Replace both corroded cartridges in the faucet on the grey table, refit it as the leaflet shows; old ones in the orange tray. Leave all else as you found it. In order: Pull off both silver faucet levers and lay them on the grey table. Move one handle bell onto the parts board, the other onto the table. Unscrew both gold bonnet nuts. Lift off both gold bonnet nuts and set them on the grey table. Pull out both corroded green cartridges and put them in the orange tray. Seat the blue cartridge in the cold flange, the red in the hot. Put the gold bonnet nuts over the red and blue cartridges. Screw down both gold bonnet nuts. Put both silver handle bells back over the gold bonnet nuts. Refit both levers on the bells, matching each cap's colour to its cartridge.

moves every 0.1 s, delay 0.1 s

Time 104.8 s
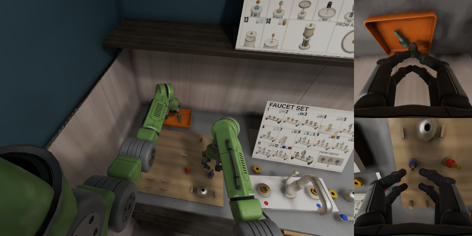C549 R538680340500600500401500517025t518479647i518520647m482520646r482479647e545626263 L491679425513587548403500525003t519509646i518490646m482494646r482505646e467620319 E520549

R500511498 L498521490t500492496i501511495m500511495r500489495
R500504498 L497514486t500493497i501510496m500510496r500490496
L497516487i501510496m500509496
L499517492t500494497i501509496r500491496
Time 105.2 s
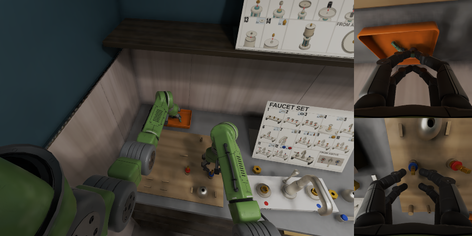C549 R538685340500600500401500517025t518479647i518520647m482520646r482479647e545628263 L490688422513587548403500525003t518509646i518490647m482494646r482505646e467624316 E520549

L500513497i501509496m500508496
L500508499t500494498i501509497
Lt500494498i501509497
L500500498i501509497r500492496
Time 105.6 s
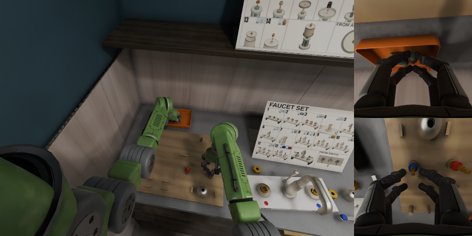C549 R538685340500600500401500517025t518479647i518520647m482520646r482479647e545628263 L490693421513587548403500526004t518509646i518489647m482494646r482505646e467625316 E520549

hold
Lm500508497
Lt500495498
Rt500506500i500495500m500496501r500505500 Lt500497499i500505498m500504498r500495498
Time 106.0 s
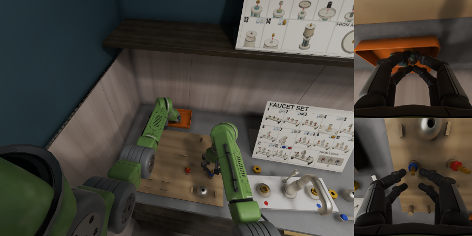C549 R538685340500600500401500517025t518479647i518520647m482520646r482479647e545628263 L490693421513587548403500525004t518509646i518489647m482493646r482505646e467625316 E520549

Lt500499500i500501500m500501500r500499500
Rt500506500i500494500m500495500r500505500 Lt500501500i500499500m500499500r500501500
Rt500506500i500494500m500494500r500505500 Lt500501500i500498500m500499500r500502500
Rt500506500i500494500m500494500r500505500 Lt500502499i500498499m500498499r500502499
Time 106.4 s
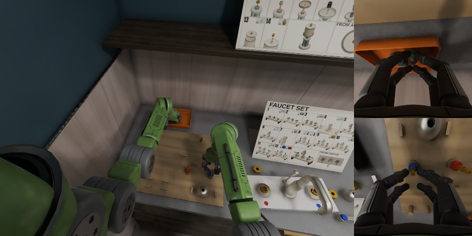C549 R538685340500600500401500517013t518486647i518515647m482516647r482484647e545628263 L490693421513587548403500525007t518510647i518488648m482492647r482507647e467625316 E520549

Rt500506500i500494500m500494500r500505500 Lt500503500i500497500m500497500r500503500
Rt500506500i500494500m500494500r500505500 Lt500508500i500493500m500491500r500510500
Rt500501499i500499499m500494499r500505500 Lt500508500i500493499m500489500r500512500
Rm500495500r500506500 Lt500506500i500495499m500491500r500510500
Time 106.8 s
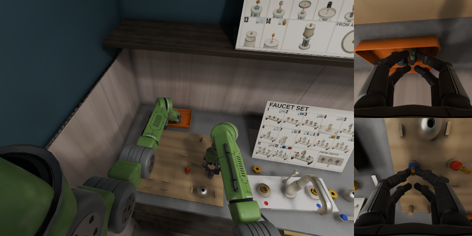C549 R538684340500600500401500517005t518491648i518511648m482508647r482490647e545628263 L490693421513587548403500525017t518516647i518483647m482487646r482513646e467625316 E520549

Rt500506498i500493498m500497499r500503499
Rt500513495i500484494m500488494r500511494
Rt500518492i500476489m500480488r500519489
Rt500520490i500472485m500477486r500522487 L500495499
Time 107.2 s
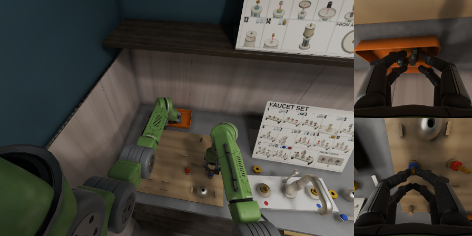C549 R538685340500600500401500517002t518492647i518511647m482505646r482494646e545628263 L490693421513587548403500525025t518520647i518480646m482480646r482520646e467625316 E520549

Rt500519490i500472485m500478487 L500486499
L501475495499500501500
L503465488497499502500
L507464475494499502500
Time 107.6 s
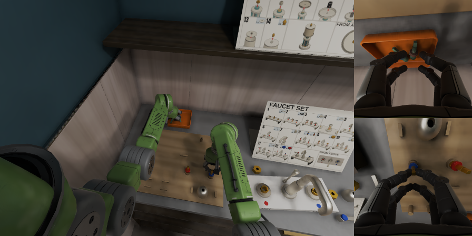C549 R538685340500600500401500517002t518493647i518511647m482504645r482494645e545628263 L490684419512588547403500525025t518520647i518480646m482480646r482520646e467625313 E520549

L511469459491499502500
L514477446489498503500
R500498499 L516483441488498503500
R500493499 L516488440488498503500
